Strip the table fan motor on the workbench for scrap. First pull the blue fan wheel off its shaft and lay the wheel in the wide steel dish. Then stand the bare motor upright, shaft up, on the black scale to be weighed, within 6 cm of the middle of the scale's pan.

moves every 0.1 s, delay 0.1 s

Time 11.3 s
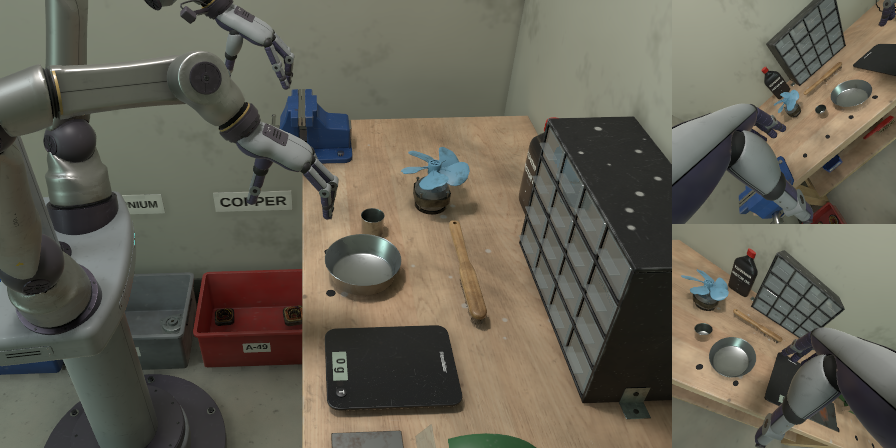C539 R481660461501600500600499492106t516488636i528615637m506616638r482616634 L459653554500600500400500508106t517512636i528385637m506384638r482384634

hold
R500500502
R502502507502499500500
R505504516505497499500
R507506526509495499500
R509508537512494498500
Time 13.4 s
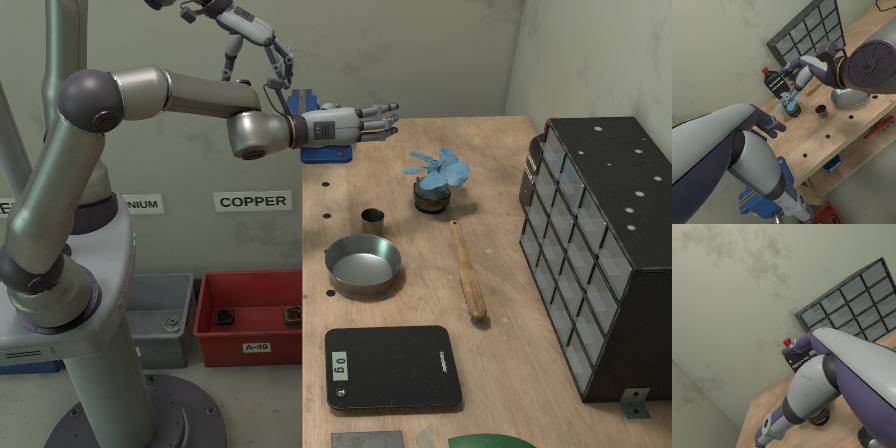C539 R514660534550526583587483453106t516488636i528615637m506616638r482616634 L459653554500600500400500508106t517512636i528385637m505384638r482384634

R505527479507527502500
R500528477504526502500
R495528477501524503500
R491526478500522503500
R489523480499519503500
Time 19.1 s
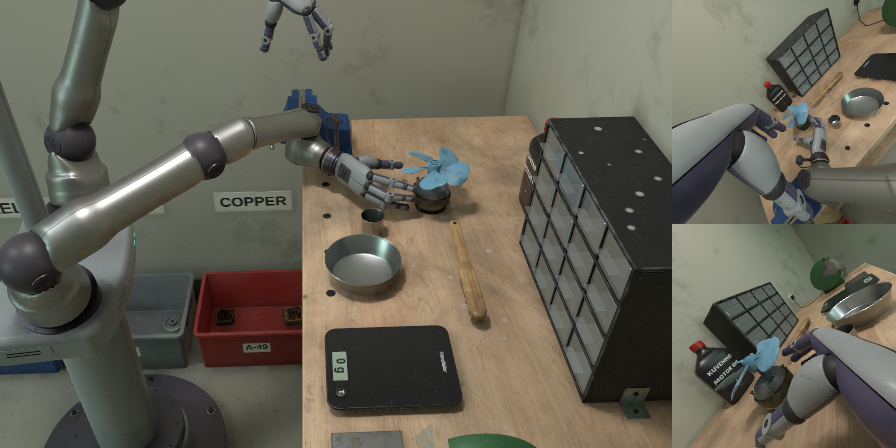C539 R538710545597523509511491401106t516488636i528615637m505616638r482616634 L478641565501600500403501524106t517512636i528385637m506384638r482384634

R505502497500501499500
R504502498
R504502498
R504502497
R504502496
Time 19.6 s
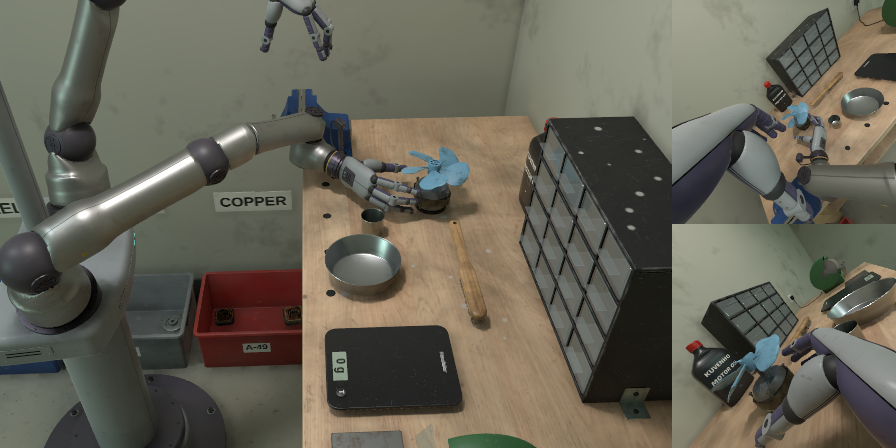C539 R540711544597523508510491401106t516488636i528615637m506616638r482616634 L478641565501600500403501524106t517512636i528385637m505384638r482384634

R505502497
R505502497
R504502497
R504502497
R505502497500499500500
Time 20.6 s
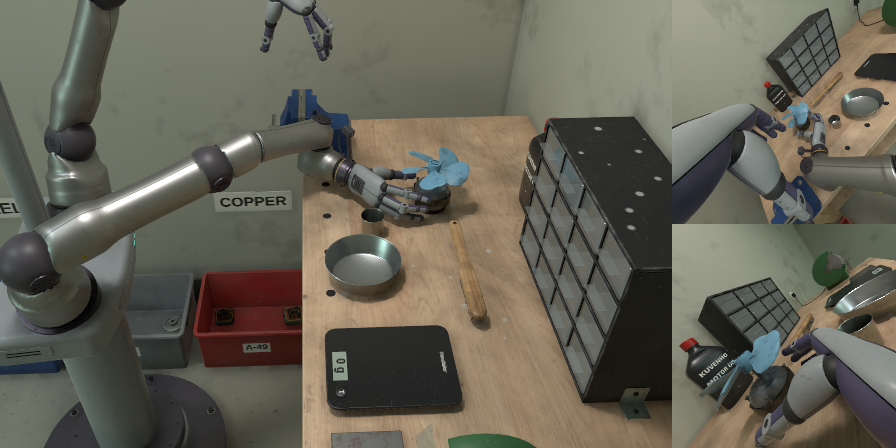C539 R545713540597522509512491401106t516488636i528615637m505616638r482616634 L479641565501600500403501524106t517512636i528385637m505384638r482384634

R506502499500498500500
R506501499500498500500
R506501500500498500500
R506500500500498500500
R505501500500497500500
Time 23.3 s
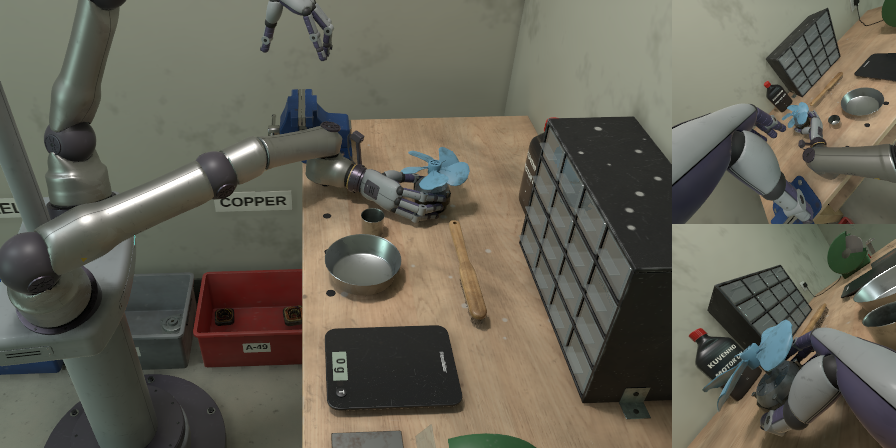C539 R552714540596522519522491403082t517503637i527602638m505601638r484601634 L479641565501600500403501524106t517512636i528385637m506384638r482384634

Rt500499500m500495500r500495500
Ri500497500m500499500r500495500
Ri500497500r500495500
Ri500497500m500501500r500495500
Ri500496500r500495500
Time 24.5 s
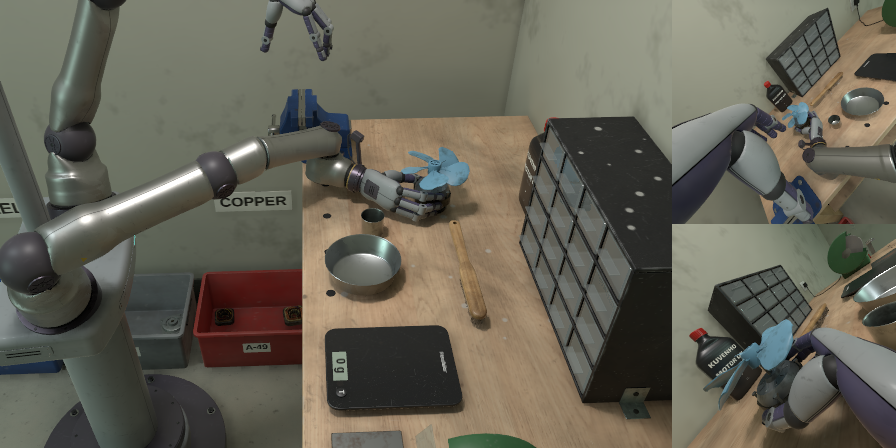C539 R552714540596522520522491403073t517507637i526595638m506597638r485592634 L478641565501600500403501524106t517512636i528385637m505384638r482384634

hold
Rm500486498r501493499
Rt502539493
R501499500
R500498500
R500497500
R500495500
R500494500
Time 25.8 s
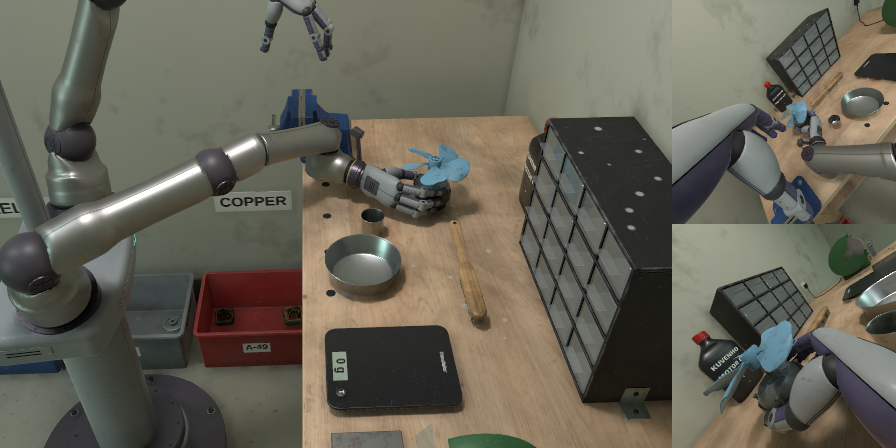C539 R552711540595523519522491403071t514507637i526593638m505596638r485591633 L479641565501600500403501524106t517512636i528385637m505384638r482384634

R499496500
hold
hold
Rt507540494
Lr500502501
Lr502523502
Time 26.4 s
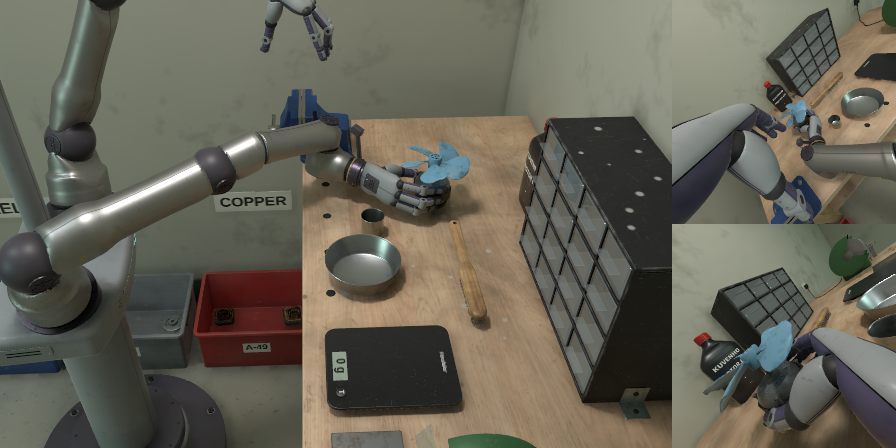C539 R552710540595522519522491403072t515507637i526593638m506596638r485591633 L479641565501600500403501524106t517512636i528385637m506384638r482384634

Lr505558490
Lr506575465
Lr504559456
Lr502528470
hold
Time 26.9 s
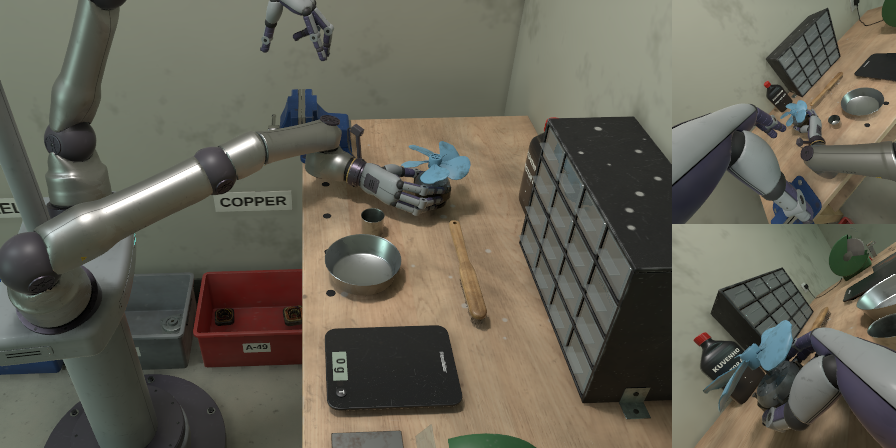C539 R552710540595522519522491403072t516507637i526593638m506596638r485590633 L479641565501600500403501524106t517512636i528385637m505384638r488452616

Lr500503492
R500497500 Lt500497501i500503501m500503500
R499492500 Lt500491501i499509501m500509500
R497487501 Lt500489501i499511501m500512500
R494483501500499500500 Lt500488500i499511500m500512500
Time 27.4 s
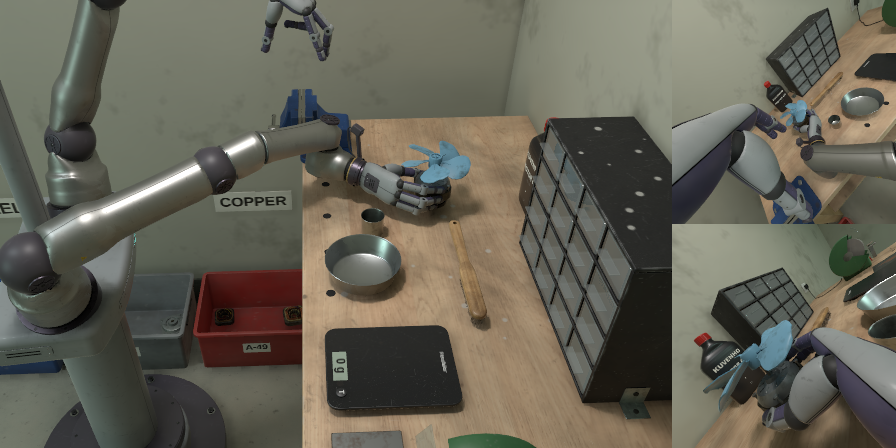C539 R552709540595523519522491403072t516507637i526593638m506596638r485590633 L479641565501600500403501524104t517509637i528389638m505388638r489469589

R491482502 Lt500489500i499509499m500512500
R488482502 Lt500489500i499509499m500512500
R485484503500499500500 Lt500487500i499510500m500512500
R483486501 Lt500488500i499512500m500512500
R481489501500499500500 Lt500490500i499512500m500512500
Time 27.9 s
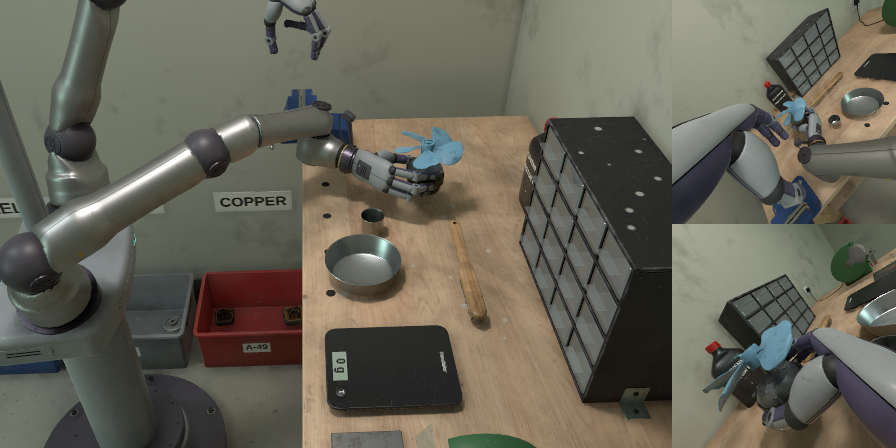C539 R546701541595522521523491403072t516507637i526593638m506596638r485590633 L479641565501600500403501524068t517491637i526405638m506407638r489469589

R480492500500499500500 L502500497t500491500i499511500m500505500
R480494498500499500500 L506501493t500498500i500505500m500505500
R479495498500499500500 L509502490t500498500i500504500m500503500
R477496498500499500500 L511503488t500501500i500501500m500501500
R476496498500499500500 L512505485500501500500t500491498i500506499m500504498r500501497
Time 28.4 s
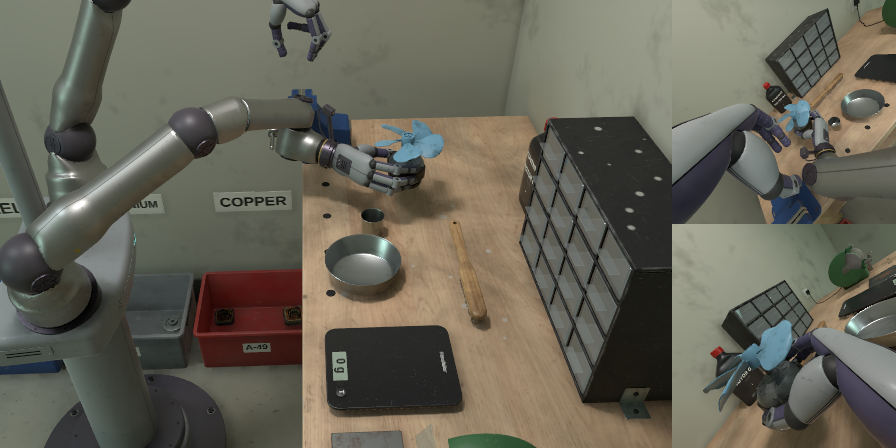C539 R535698542595522523525491404072t516507637i526593638m505596638r485590633 L481642562501600500403501524045t517480637i525419638m505419638r489469589

R476497497500499500500 L513507484t500498500i500501500m500501500r500500499
R476497497500498500500t507540493r500494500 L514508484t500493499i500503499m500504499r500500499
R476498496 L515509484t500502501i500498501m500499501r500500501
R477498497500499500500 L515511483500501500500i500498500r500500501
R479499496 L515512484
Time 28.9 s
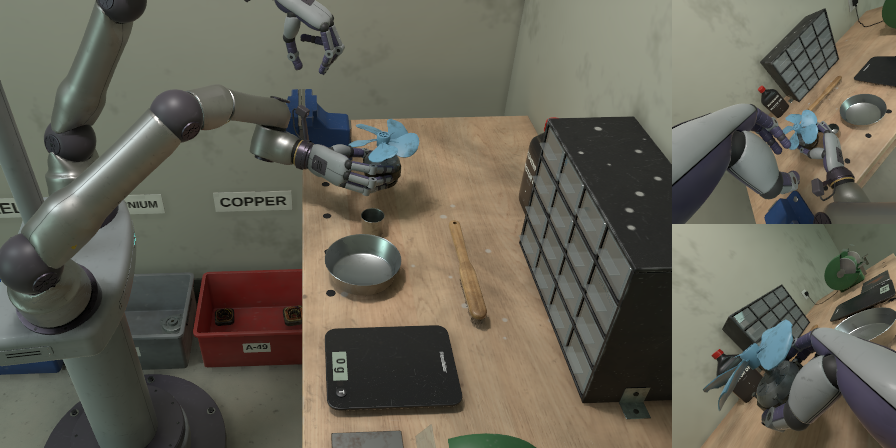C539 R522697540594522526528491405071t518507637i526593638m506596638r485590634 L488646553500600500403500525036t517474636i525422637m505422637r489469587

R480499496500499500500 L514513486
R481500497 L513514487
R482500497500499500500t504539493 L512516488
R483501497 L510517489
R484500497500499500500 L509518490
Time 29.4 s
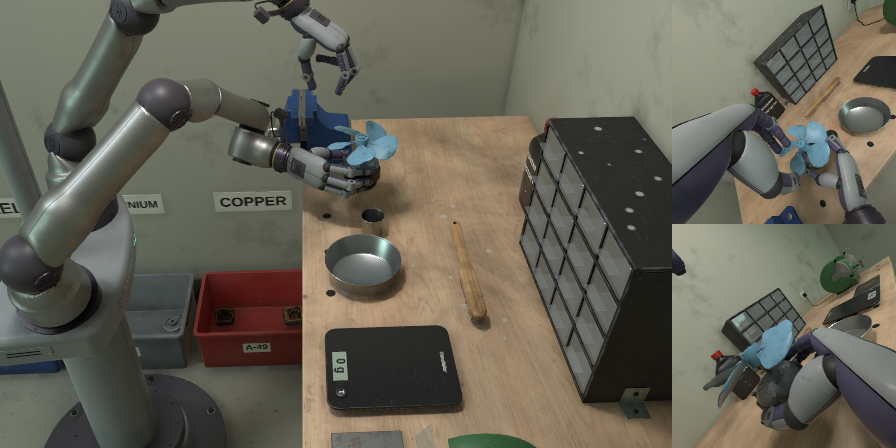C539 R511697539593522528530491405071t518507637i526594638m505596638r485590634 L495653546500600500403500526040t517477637i525420638m505420638r489470588

R485500497 L508518491
R487500498500499500500 L507517492
R489500498 L506515494
R492500498 L505513496
R494500499 L503509498
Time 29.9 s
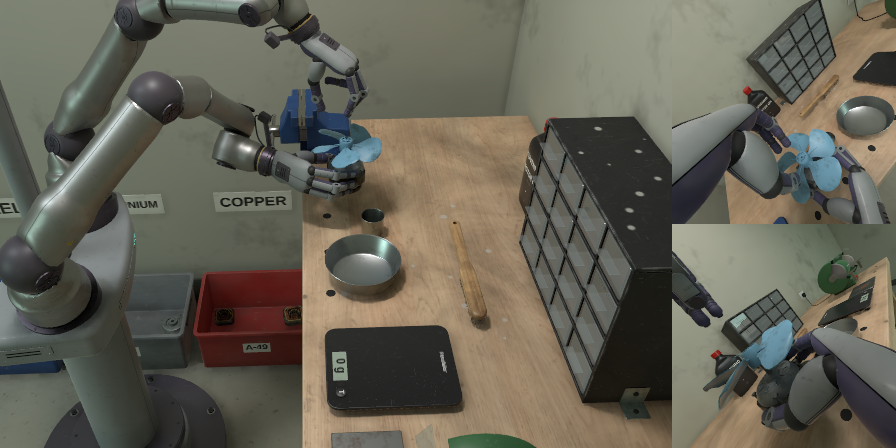C539 R504698538593522530532491406071t518507637i526594638m505596638r485590634 L500663541500600500403500525040t517477637i525420638m506420638r489470588

L501504498
L500501499
Rt504539494
hold
L500500500t500497500i500502500m500503500
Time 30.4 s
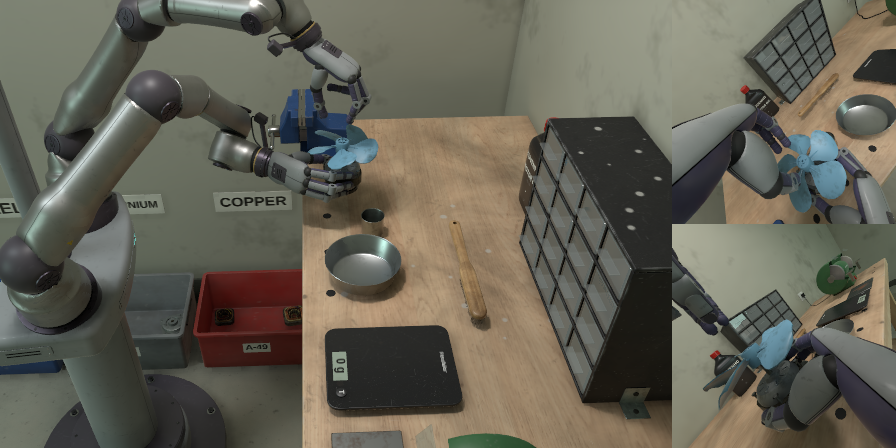C539 R502698537593522529532491406071t518507637i526593638m506596638r485590634 L500665540500600500403500526040t517477637i525420638m506420638r489470588

L500502499t500495499i500501500m500502499
L501504498t501484497i499507499m500507498r500501496
L502505498t500498500i500501500m500501500r500499500
L501506498t501491498i500505499m500505499r500500498
L501506498t499507501i500499500m500498501r500499502
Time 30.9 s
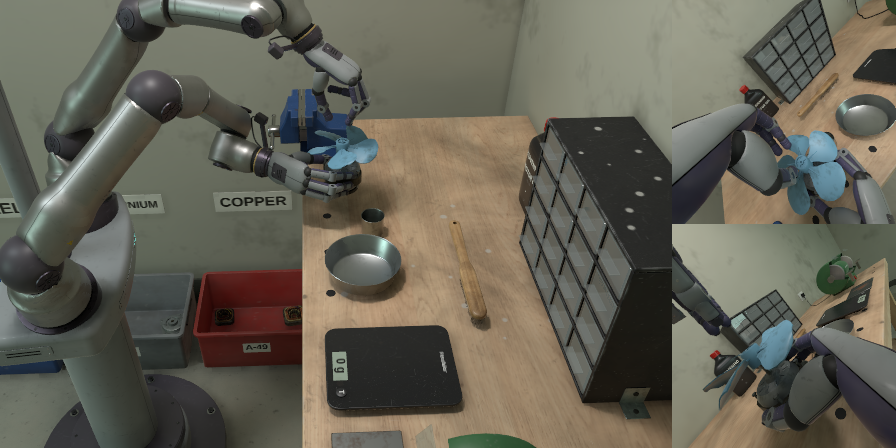C539 R502699537593522529532491406071t517507637i526593638m506596638r485590634 L501666540500600500403500526027t517468636i525424637m506425637r489470586

L501505498i500499501
L502505499i500498501r500500502
L502505499
L501505499
L501505499
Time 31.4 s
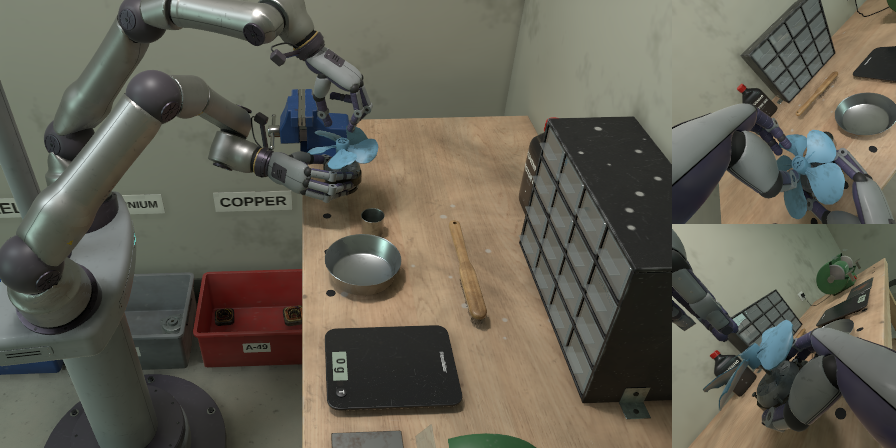C539 R502699537593522529532491406071t517507637i526593638m506596638r485590634 L502670539500600500403500526033t516473636i525423638m505424637r489469588

L501505499
L501506498
L501506499
L501506499
L500505499
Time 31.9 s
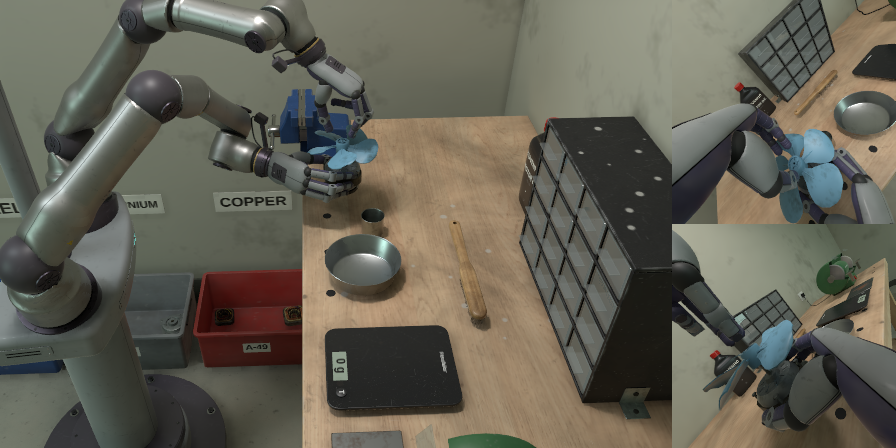C539 R502699537593522529532491406071t517507637i526593638m505596638r485590634 L502673538500600500403500525033t516473636i525423638m505424638r489469588

L500505499
L500505500
L500506500
L500506500
L500505500
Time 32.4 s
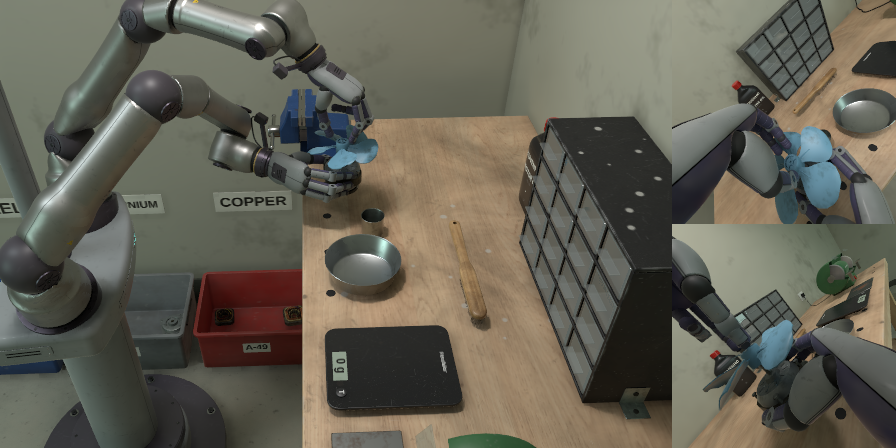C539 R502699537593522529532491406071t517507637i526593638m506596638r485590634 L502676538500600500403500526033t516473636i525423638m505424638r489469588

L500504500
L500504500
L500504500
L500504501
L500503501
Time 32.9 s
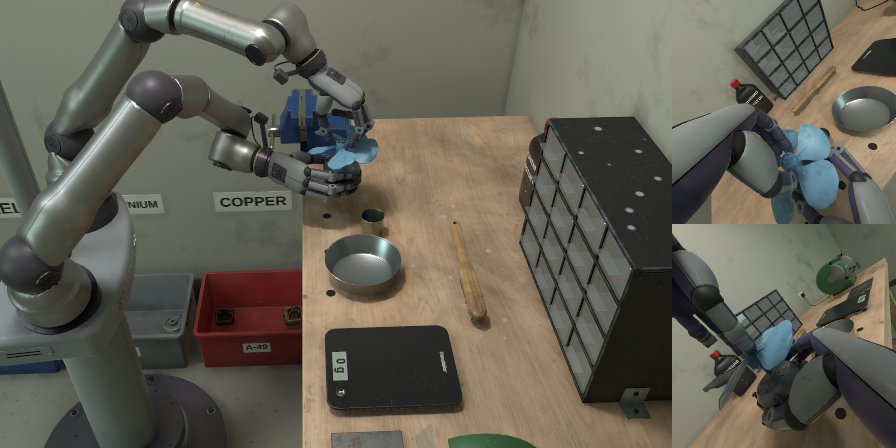C539 R502699537593522529532491406071t517507637i526593638m506596638r485590634 L503678537500600500403500526033t516473636i525423638m505424637r489469588

L500503500
L500503499
L499504500
R500498500 L499499500m500499501
hold
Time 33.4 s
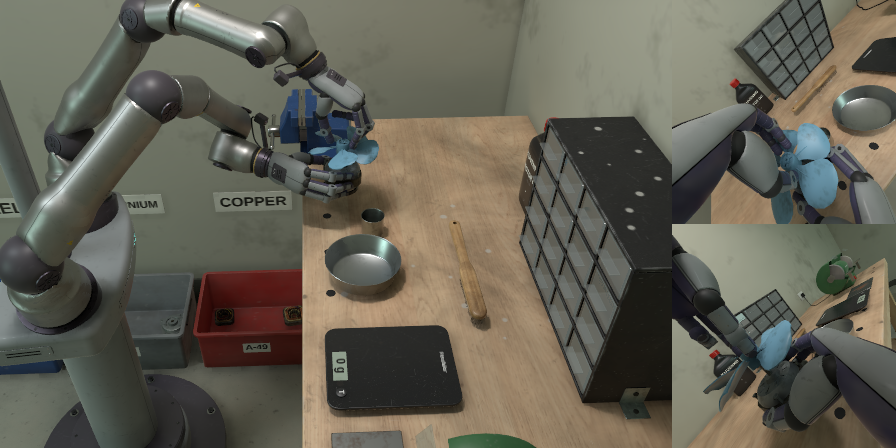C539 R502699537593523529532491406071t516507637i526593638m506596638r485591634 L503679538501600500403501526033t516473636i525423638m505424637r489469588

hold
R499499500 L500501500
hold
hold
L500500500500497500500t500499500i500501500m500501500
L500500500500493500500t501492499i500505499m500505499r500501497
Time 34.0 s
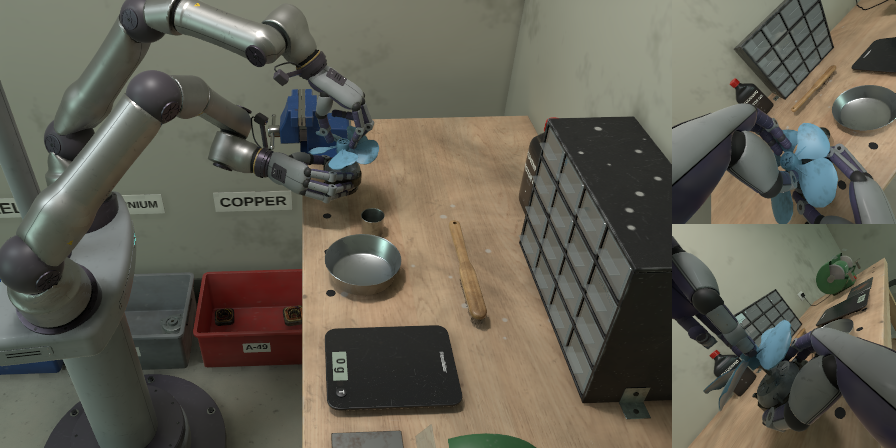C539 R502699537593522529532491406071t516507637i526593638m506596638r485591634 L503679538500600500403500525034t516473636i525423638m506424638r489469588

L500500500500491501500t502483496i499509498m500509497r500502495
L501500500500490501500t502479494i499511497m500511496
L501501500500492500500t499506501i500497501m500497501r500499502
Lt499510502m500495502
L500502500t499513503i501494501m500493502
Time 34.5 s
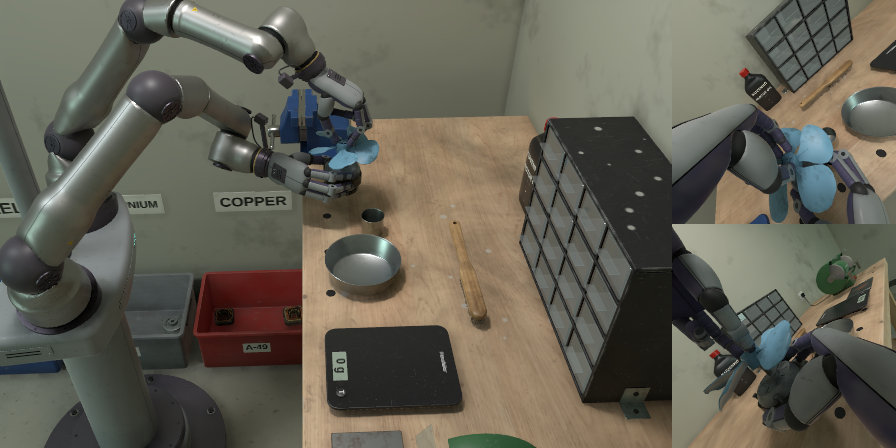C539 R502699537593522529532491406071t516507637i526593638m506596638r485591634 L503679538500600500401500511016t517462634i524430637m506430636r489471584

L500502500i500498501m500497501
L499502500t500501500m500500501
L499502499t500498500i500501500m500501500
L500502499
L500502500
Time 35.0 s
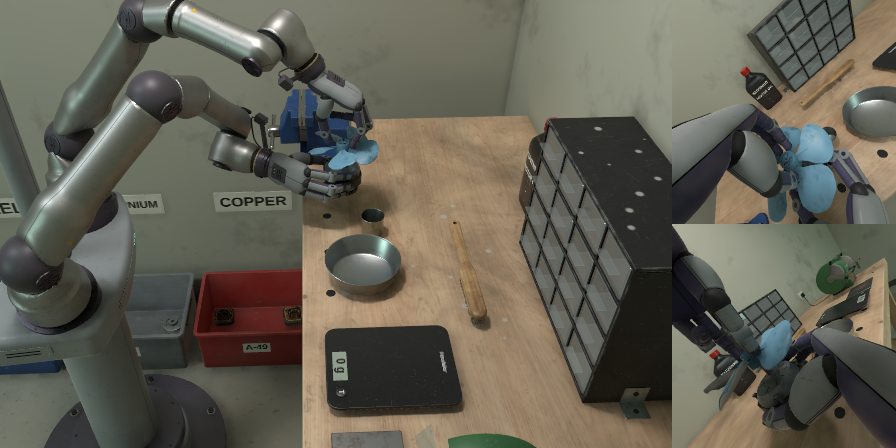C539 R502699537593522529532491406071t516507637i526593638m506596638r485591634 L503679538500600500401500510033t516474637i525425638m506425638r489469588

hold
L499503500
hold
R500498500 L500499500
L500499500
hold
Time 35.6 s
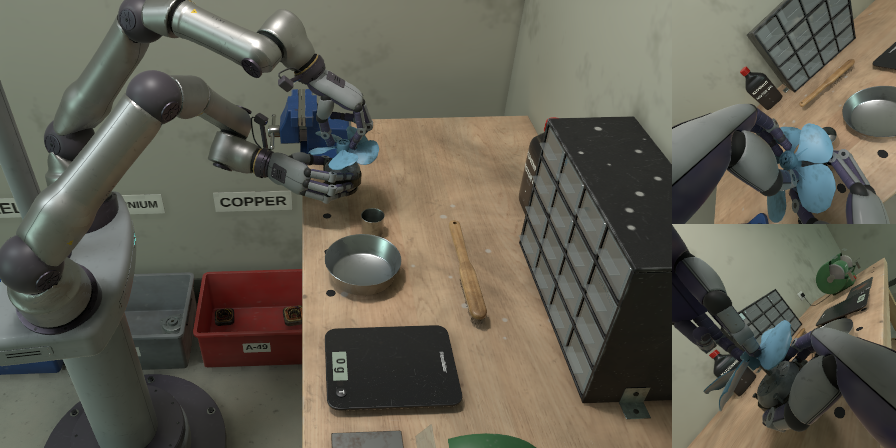C539 R502699537593522529532491406071t516507637i526593638m505596638r485591634 L503680538500600500401500510030t516472637i525425638m506426638r489469588

R499499500
hold
hold
L499501501499499498500
L499501501497499496500
Rt507539494i499478498m499486497r500493499 L499501501495500496500
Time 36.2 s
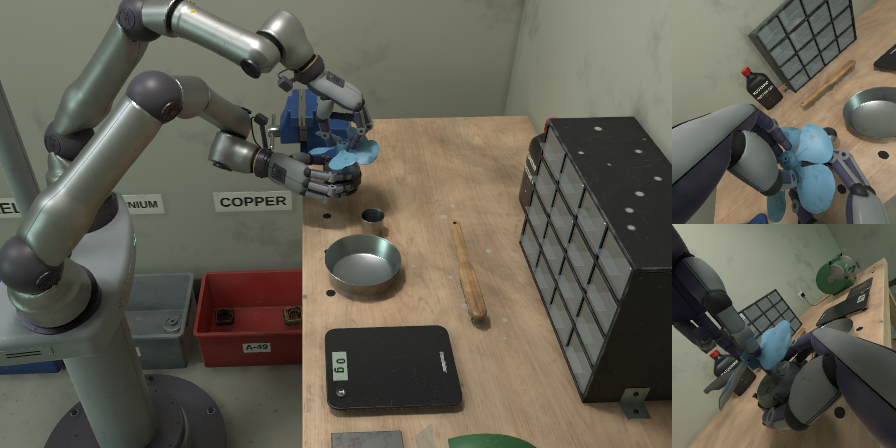C539 R502699538593522529532491406071t516507637i526593638m506596638r485591634 L503680538502600499400502509030t516472637i525425638m505426638r489469588

L499501501495500496500
hold
L499501501499500499500
hold
Lt501499500
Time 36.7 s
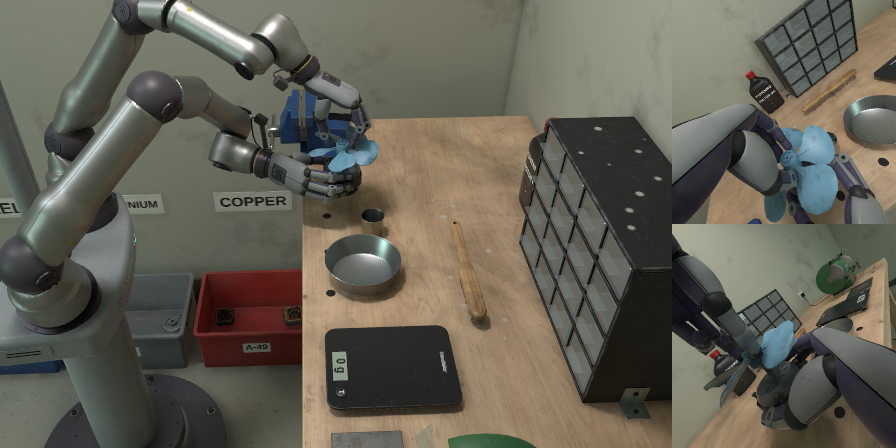C539 R502699538593522529532491406071t518507637i526593638m506595638r485590634 L503680538506600493401507509030t516472637i525425638m506426638r489469588

Lt500496500i500503500m500503500
Lt500494500i500505500m500505500
Li500501500m500505500
Rt505540494r500495500 Lt500495500m500505500
Lt500500499m500502500
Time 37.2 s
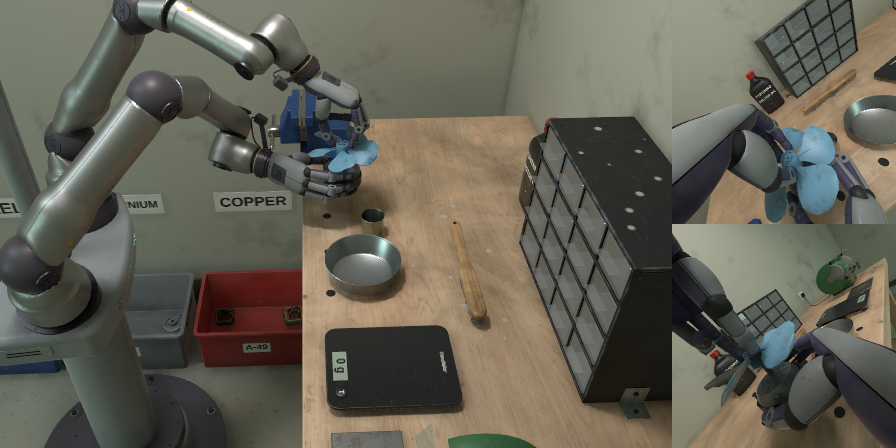C539 R502699538593522529532491406071t517507637i526592638m505595638r485590634 L503680538506600493401507509023t516468637i524426638m505430638r489469588

Lt501487496i499510498m500506497r500501498
Lt502474490i499517495m500513494r500502495
L500500500t504464484i498522493m500518491
Lt504465485r500501495
Lm500516492r500501495
Lr500501495
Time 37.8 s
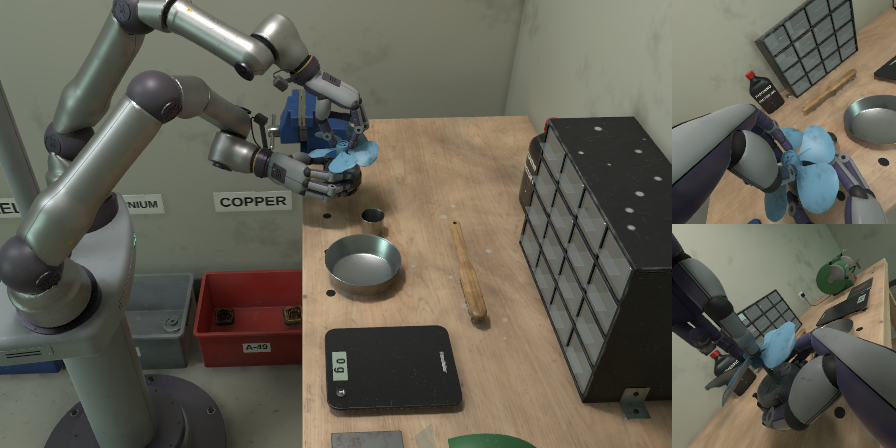C539 R502699538593522529532491406070t517507637i526592638m506595638r485590634 L503680538506600493401507509018t517465636i524428638m506432637r489471582

Lr500501495
Lr500501495
Lr500501495
L500499500r500500495
L500498500
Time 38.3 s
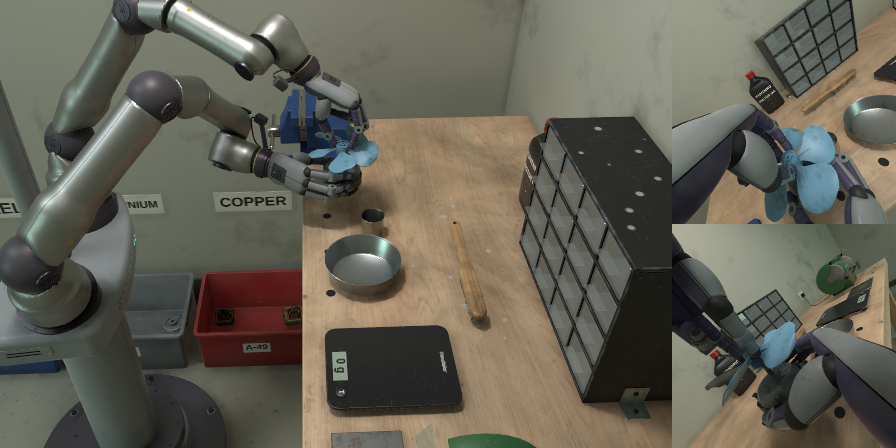C539 R502699538593522529532491406070t517507637i526592638m506595638r485590634 L503680538506600493401507509018t517465636i524428638m506432637r489473575

L500497500
L500496500
Ri499480497r499496499 L500496500
L500495500
Ri499480498r499497500 L499494500
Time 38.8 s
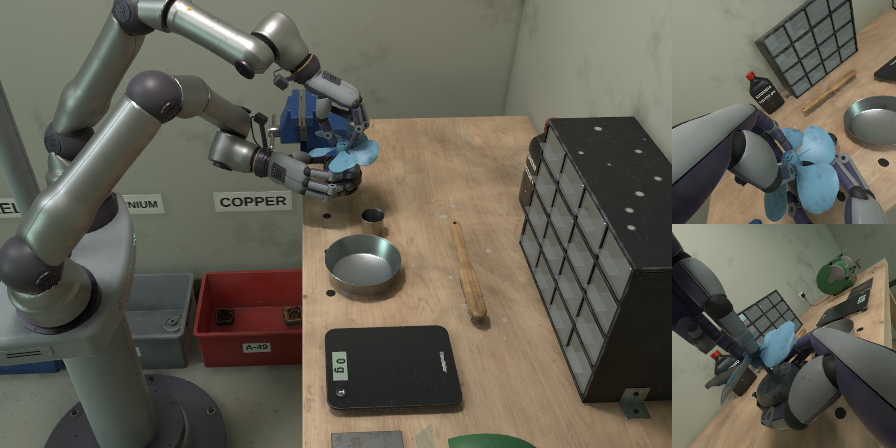C539 R502698538593522529532490406070t518507637i526592638m505595638r485589634 L503679538506600493401507509018t517465636i524428638m505432637r489472572

L499494501
L500493501
Rt502540494i499480498r499496500 L500493501
hold
Ri499479497r499497500
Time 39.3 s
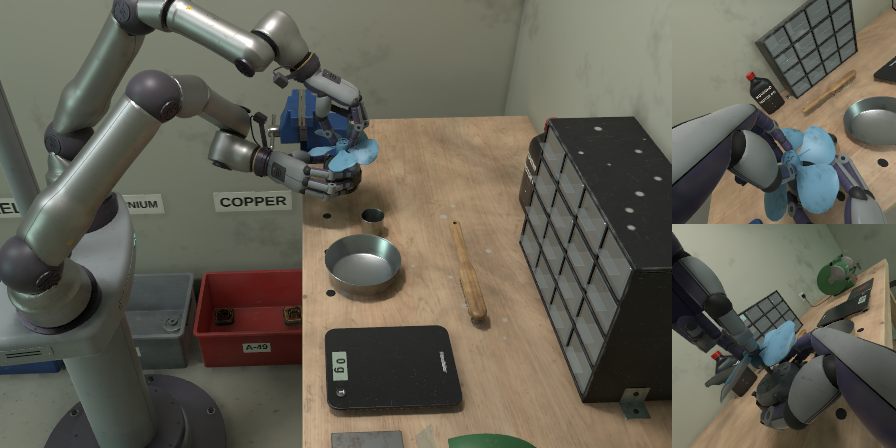C539 R502698538593522529532490406070t519507637i526592638m505595638r485589634 L503679538506600493401507509018t517464636i524428638m505432637r489472572

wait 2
L500493500
L500491499
Rt501539494i499480498r499496499 L501490498
Ri499480498r500494499 L500494498t503474488m500513494r500500499
R500497500 L500499498i499512495m500507497
Ri499481498r500493499 L499498499t499515506i500495502m500492505r500497517
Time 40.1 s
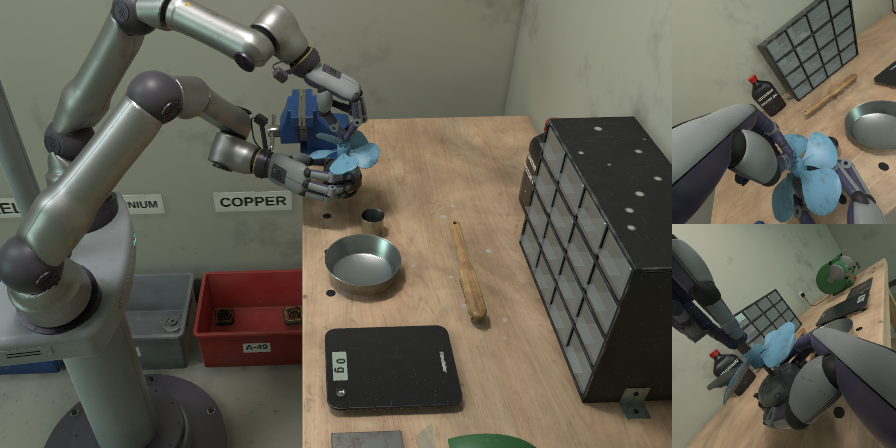C539 R502699537593522529532491406070t515507637i526591638m505596638r485591634 L503676537507600493401507509000t518446630i523438635m505443632r489472571

Lt499510506i500498502m500496505
Li500499502
L500500500t499501502i500502501m500501502
Lt500497501i500504501m500504501
R500500500 Lt500508500i500497500m500493500
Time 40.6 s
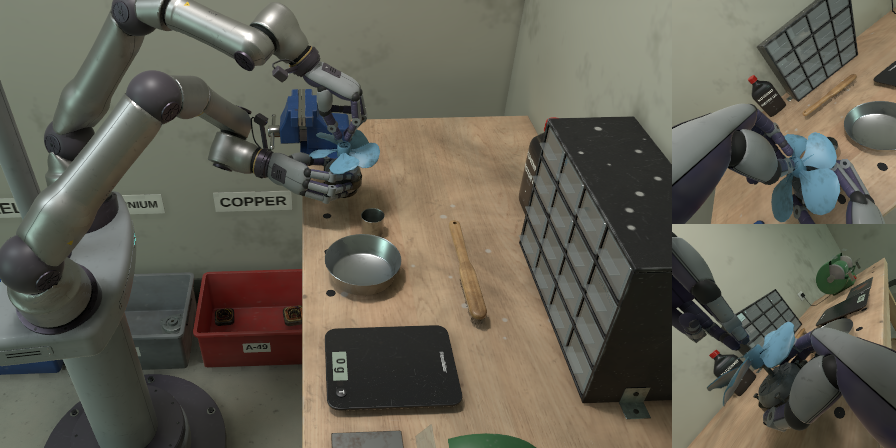C539 R502699537593522529532491406070t515507637i526591638m506596638r485591634 L503675537506600493401507509002t517456637i524436638m505440638r489469588

R499504500499500499500t506539494i499481498r500493499 L500501500500501501500t500514500i501490500m500487500
R499508500 L500504500500502501500t500516500i501487500m500485500
R499511500499500499500 L500509501501503501500i501491500m500491500
R500513500498500499500 L500512501501503502500
R500514500498500498500 L501514501501503502500
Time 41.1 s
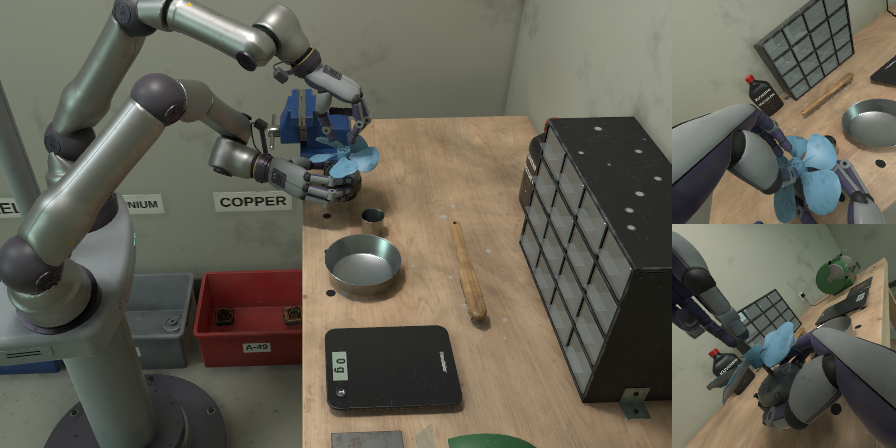C539 R502703537593522529532489406070t516507637i526592638m506596638r485590634 L503677537505600494401506512027t517470637i524426638m505426638r489469588

R500514500 L501515501501503502500
R500512500499500499500 L501516501500502502500
R500510499 L500514501500502501500
R500508499 L500511500
R499505500i499481498m499486498r499493500 L500508500
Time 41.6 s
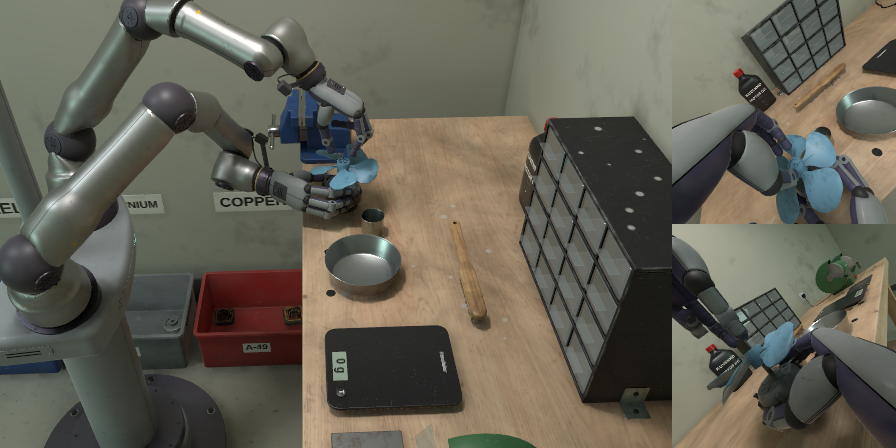C539 R502710537594521529532486406070t516507637i526591638m506596638r485590634 L503684538501600494401502516030t517472637i525425638m505425638r489469588

L500504500
Ri499481498m499486498r499493500
Ri499481498m499486498r499493499
Ri499481498m499486498r499493499
R500499500i499481498m499486498r499493499
R500500500i499481498m499486498r499493499
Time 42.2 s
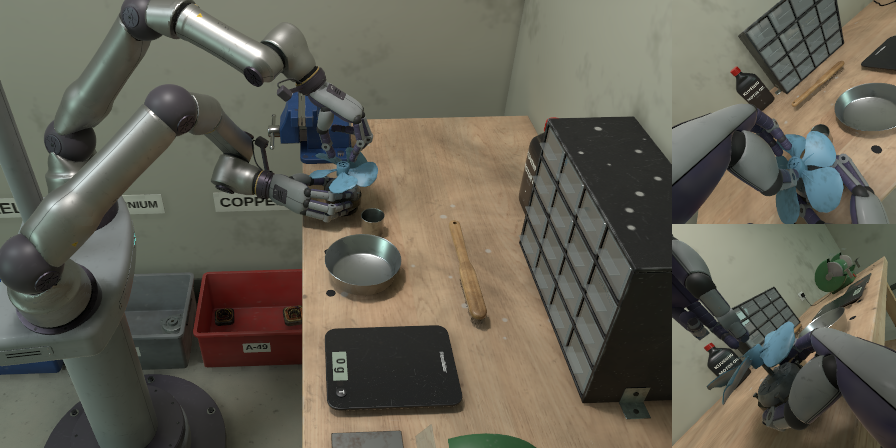C539 R502712537594521529532486406070t516507637i526592638m505596638r485590634 L503687538501600495402502517030t517472637i525425638m506425638r489469588

Ri499481498m499486498r499493499
R500500500i499481498m499486498r499493499
R500500500i499481498m499486498r499493499
R500500499i499481498m499486498r499493499
R499500499i499481498m499486498r499493499
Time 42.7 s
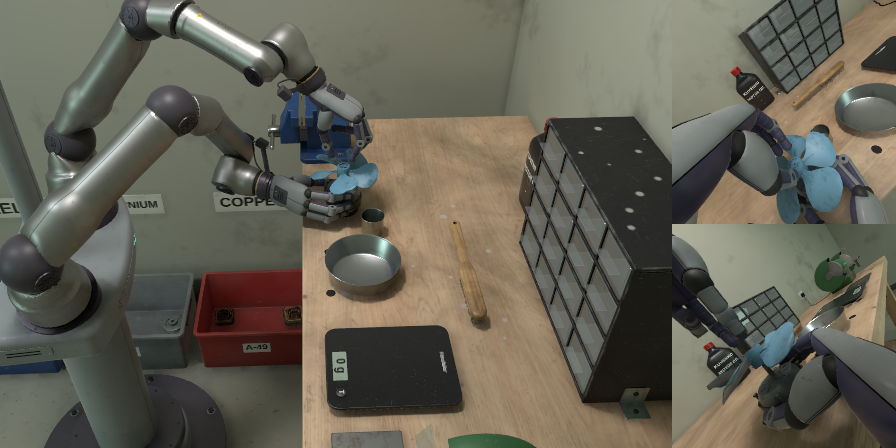C539 R502713537594521529532486406070t516507637i526592638m506596638r485590634 L503687538501600495401502517030t517472637i525425638m506425638r489469588

R499501500i499481498m499486498r499493500
Ri499481498m499486498r499493500
R500501501i499481498m499486498r499493500
R500502500500500500500t506539494i499481498m499486498r499493499
R500499500i499481498m499486498r499493499
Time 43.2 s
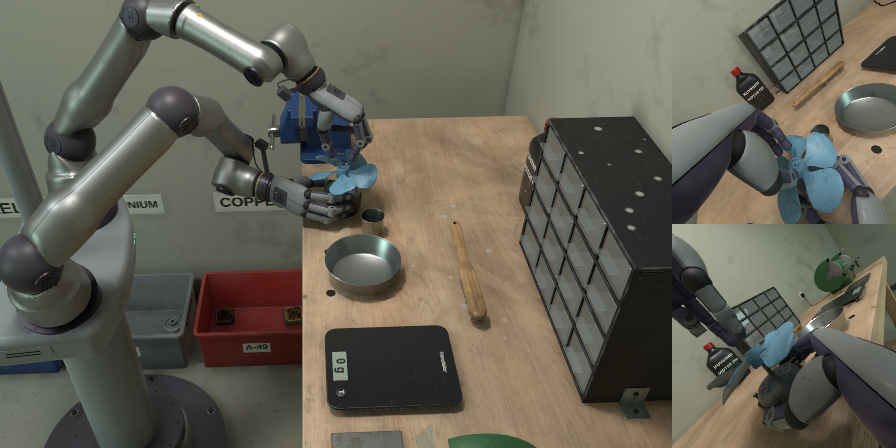C539 R502713537594520528532486406070t516508637i526592638m506596638r485591634 L503687538501600495401502517030t517472637i525425638m506425638r489469588

Ri499480498m499486498r499493499
Ri499480498m499486498r499493499
Ri500480498m499486498r499493499
Ri500480498m499486498r499493499
Ri500480498m499486498r499493499
R500500500t504535495i500482498m499487498r499494500
Rt502516499i500492499m500494499r500497500
Rt500499500i500501500m500501500r500501500
Rr500501500
